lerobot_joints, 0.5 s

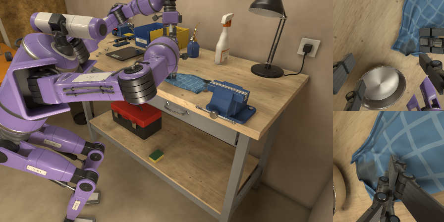R joints 132 57 -77 104 -73 58 76, 588 131 917, 5 56 -83, 0 -83 -56, 0. L joints 141 91 -77 89 120 -100 35, 608 276 1030, 1 -27 -96, -1 -96 27, 102. Torso joints 234. Camera 517 -917 1397, 5 83 -55, 100 -6 0
{"right_j1.pos": 132.2, "right_j2.pos": 56.8, "right_j3.pos": -76.7, "right_j4.pos": 103.6, "right_j5.pos": -72.9, "right_j6.pos": 58.3, "right_j7.pos": 75.7, "right_grip.pos": 0, "left_j1.pos": 140.7, "left_j2.pos": 91.2, "left_j3.pos": -77.3, "left_j4.pos": 88.9, "left_j5.pos": 119.7, "left_j6.pos": -100.0, "left_j7.pos": 34.5, "left_grip.pos": 80, "t1.pos": 234.0}

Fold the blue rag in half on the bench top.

{"right_j1.pos": 132.3, "right_j2.pos": 56.8, "right_j3.pos": -76.7, "right_j4.pos": 103.7, "right_j5.pos": -73.0, "right_j6.pos": 58.3, "right_j7.pos": 75.8, "right_grip.pos": 0, "left_j1.pos": 139.2, "left_j2.pos": 87.0, "left_j3.pos": -79.2, "left_j4.pos": 86.6, "left_j5.pos": 120.0, "left_j6.pos": -99.8, "left_j7.pos": 22.9, "left_grip.pos": 44, "t1.pos": 233.6}
